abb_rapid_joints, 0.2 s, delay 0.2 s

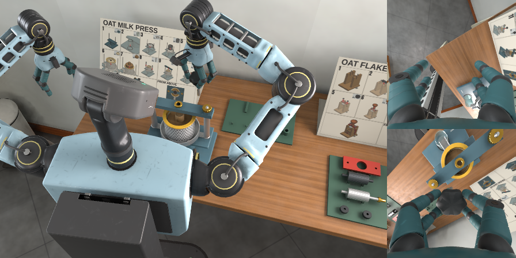R joints 119 39 -86 101 -63 107 -159, 412 -131 329, 0 -1 -100, 69 72 -1, 36, tips 19 -26 130, 19 26 131, -19 27 131, -19 -26 130. L joints 110 73 -85 111 -75 111 3, 402 329 270, 0 0 -100, 79 -61 0, 84, tips 18 50 131, 19 -50 131, -19 -50 131, -19 50 131. Torso joints 690. Base. Camera -347 -229 1083, 59 9 -80, 13 -99 -2
T_ROB_R: MoveAbsJ [119.0,38.6,-86.2,100.8,-63.3,106.8,-159.4], vmax, fine, tool0;
T_ROB_R: g_MoveTo 36.5;
T_ROB_R: Set_thumb [19.0,-26.2,130.2];
T_ROB_R: Set_index [18.6,26.4,130.7];
T_ROB_R: Set_middle [-18.6,26.7,130.7];
T_ROB_R: Set_ring [-18.6,-26.1,130.4];
T_ROB_L: MoveAbsJ [110.4,73.4,-84.8,111.2,-75.1,110.8,2.8], vmax, fine, tool0;
T_ROB_L: g_MoveTo 83.5;
T_ROB_L: Set_thumb [18.2,49.7,131.2];
T_ROB_L: Set_index [18.6,-50.0,131.1];
T_ROB_L: Set_middle [-18.6,-49.7,131.5];
T_ROB_L: Set_ring [-18.6,49.7,131.4];
Set_torso [690.4];
Set_base [0.0,0.0,0.0];

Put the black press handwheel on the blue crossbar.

T_ROB_R: MoveAbsJ [119.0,30.3,-83.9,102.3,-60.3,103.7,-162.4], vmax, fine, tool0;
T_ROB_R: g_MoveTo 21.9;
T_ROB_R: Set_thumb [18.5,-13.1,126.8];
T_ROB_R: Set_index [18.6,5.6,124.3];
T_ROB_R: Set_middle [-18.6,5.8,124.2];
T_ROB_R: Set_ring [-18.6,-5.8,124.2];
T_ROB_L: MoveAbsJ [110.3,73.4,-84.9,111.2,-75.1,110.7,2.8], vmax, fine, tool0;
T_ROB_L: g_MoveTo 83.4;
T_ROB_L: Set_thumb [18.2,49.8,131.2];
T_ROB_L: Set_index [18.6,-50.3,131.6];
T_ROB_L: Set_middle [-18.6,-50.0,131.4];
T_ROB_L: Set_ring [-18.6,50.0,131.3];
Set_torso [691.2];
Set_base [0.0,0.1,0.0];
